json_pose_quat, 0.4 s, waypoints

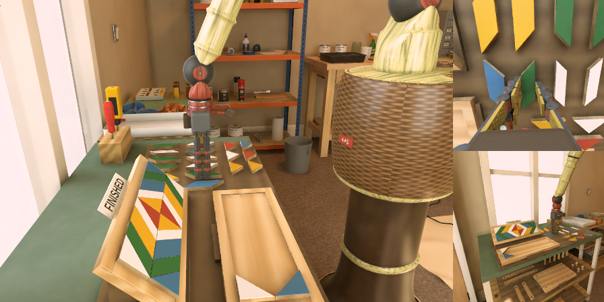R 606 -107 39, 0 0 -100, -25 -97 0, 27. Base. Camera 837 759 445, -31 -88 -37, -94 34 -1
{"arm": {"position": [0.606, -0.107, 0.039], "rotation": [0.001, -0.992, 0.125, -0.001], "gripper": 0.027}, "base": [0.000, 0.000, 0.000]}

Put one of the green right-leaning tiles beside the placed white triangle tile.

{"arm": {"position": [0.600, -0.071, 0.077], "rotation": [-0.002, -0.988, 0.155, -0.001], "gripper": 0.019}}
